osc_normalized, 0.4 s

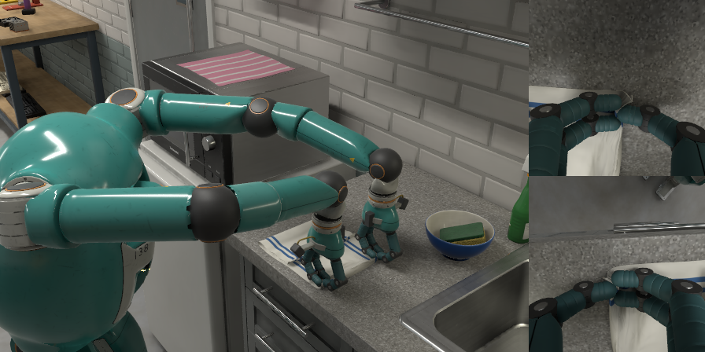R 529 1 2, -2 2 -100, -71 70 3, 0, tips 0 -9 129, 12 3 129, -12 4 130. L 641 112 4, 0 1 -100, 72 -70 -1, 0, tips 0 9 129, 12 -4 129, -12 -3 129. Camera 600 -1042 805, -16 87 -46, 99 17 -2

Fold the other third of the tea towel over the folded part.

[-0.095, 0.112, 0.299, -0.106, -0.098, 0.001, 0.99, 0.000, 0.000, 0.000, 0.000, 0.000, 0.000, 0.000, 0.000, 0.000, -0.115, 0.109, 0.298, -0.104, -0.101, -0.001, 1.00, 0.000, 0.000, 0.000, 0.000, 0.000, 0.000, 0.000, 0.000, 0.000]
